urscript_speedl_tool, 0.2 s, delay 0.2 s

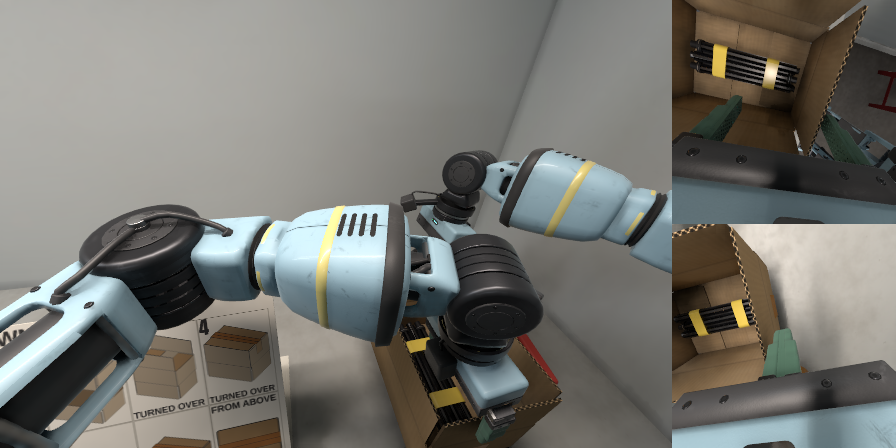R 189 379 405, -19 98 -4, -21 0 98, 0. L 169 382 169, 17 98 3, 21 0 -98, 100. Base. Head 0 34. Camera 1362, 0 56 83, 100 0 0

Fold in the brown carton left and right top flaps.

speedl(in_tool([0.000, 0.000, 0.000, 0.00, 0.00, 0.00]), a=5) # right
rq_move(255) # right
speedl(in_tool([0.003, -0.001, 0.001, 0.00, 0.00, 0.00]), a=5) # left
rq_move(23) # left
set_base([0.000, 0.000, 0.00])
set_head([0.00, 0.00])
